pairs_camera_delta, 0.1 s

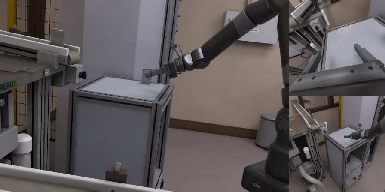R 25 -97 1353, -94 27 20, 16 -16 97, 110. Camera 1288, 10 -96 -24

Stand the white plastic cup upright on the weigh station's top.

position x=+48 y=+21 z=+16 rotation rx=+0.4 ry=+3.6 rz=+1.8
